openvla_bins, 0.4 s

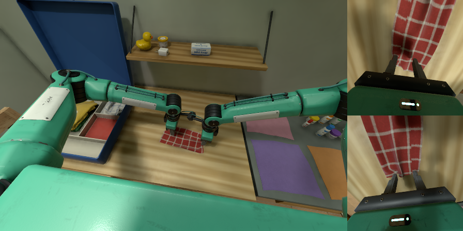R 160 123 674, 1 60 80, 26 -78 58, 44. L 0 78 711, 1 60 80, -25 78 -58, 42. Base. Head 9 52. Camera 648, 0 -62 -79

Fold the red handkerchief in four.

126 133 130 126 126 128 90 140 136 127 125 131 132 98 128 128 128 128 128
